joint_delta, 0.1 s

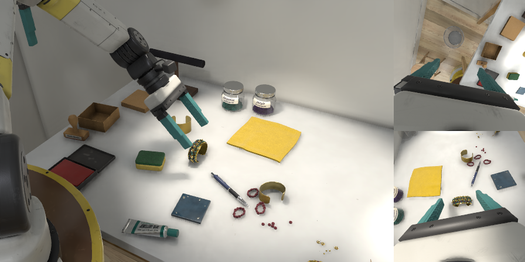R joints -49 65 -47 99 -9 41 111, 612 -155 841, 6 -65 -76, -100 -9 0, 94. L joints 13 19 -8 101 -7 57 -8, 540 351 1023, 0 0 -100, 17 -99 0, 110. Camera -65 -533 1402, 71 39 -58, 48 -88 0

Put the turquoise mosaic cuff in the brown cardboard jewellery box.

R501455506549477433454500
